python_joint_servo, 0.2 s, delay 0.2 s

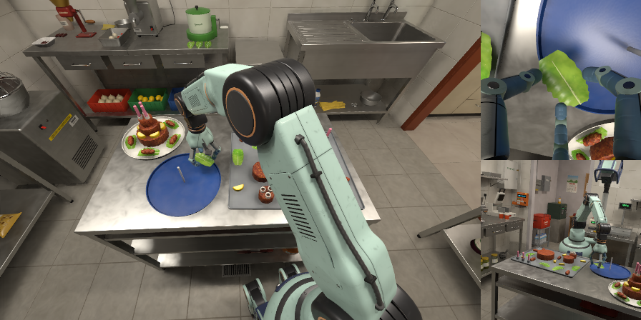R joints -16 36 80 -3 56 -50, 542 160 921, -1 -1 -100, 38 93 -1, 60, tips 0 -36 146, 35 20 146, -33 19 146. Torso joints 255. Base. Head -20 52. Camera 45 185 1497, 59 -21 -78, -34 -94 0
arm.servo_j([-0.285, 0.633, 1.396, -0.061, 0.973, -0.869])
arm.gripper.move(0.060)
arm.move_thumb(0.000, -0.036, 0.146)
arm.move_index(0.035, 0.020, 0.146)
arm.move_middle(-0.033, 0.019, 0.146)
torso.move(0.255)
base.move(0.000, 0.000, 0.000)
head.move(-0.342, 0.899)

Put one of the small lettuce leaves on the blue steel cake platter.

arm.servo_j([-0.298, 0.684, 1.350, -0.060, 0.958, -0.840])
arm.gripper.move(0.045)
arm.move_thumb(0.000, -0.034, 0.146)
arm.move_index(0.030, 0.018, 0.146)
arm.move_middle(-0.029, 0.018, 0.146)
